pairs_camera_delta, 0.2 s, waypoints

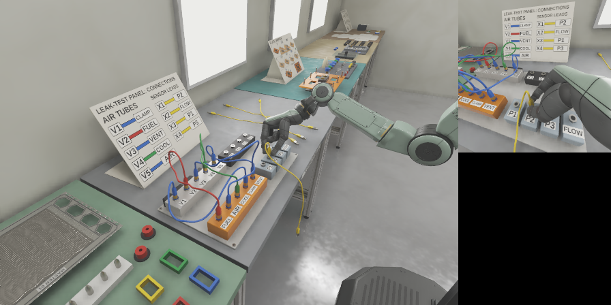R 142 -9 897, -28 96 -4, -85 -23 47, 3, tips 18 39 148, 23 68 151, 8 54 75, -13 51 67. Base. Camera 1410, -2 -84 -55

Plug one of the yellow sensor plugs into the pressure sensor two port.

position x=+0 y=+0 z=+0 grip=+2 thumb thumb_x=+1 thumb_y=-2 thumb_z=+0 index index_x=+0 index_y=+2 index_z=+0 middle middle_x=+0 middle_y=-1 middle_z=+1 ring ring_x=+0 ring_y=+0 ring_z=+0 | base forward=+0 left=+0 turn_left=+0.0
